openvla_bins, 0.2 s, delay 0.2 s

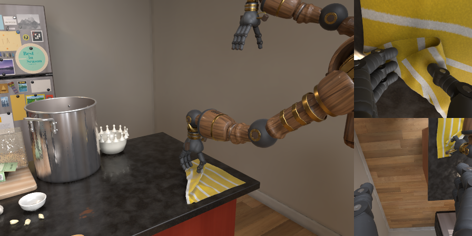R 324 -324 1289, 0 96 28, -83 16 -54, 126, tips 0 -75 145, 23 74 147, 0 74 147, -23 74 147. L 73 224 1301, -1 95 30, 72 22 -66, 47, tips 0 32 145, 23 -32 147, 0 -33 147, -23 -32 147. Camera 1514, 0 -96 -28

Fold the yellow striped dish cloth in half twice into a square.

128 128 128 128 128 128 255 128 128 128 128 128 128 128 128 128 128 128 128 128 128 128 128 128 127 158 128 133 128 128 126 128 128 125 128 128 126 128
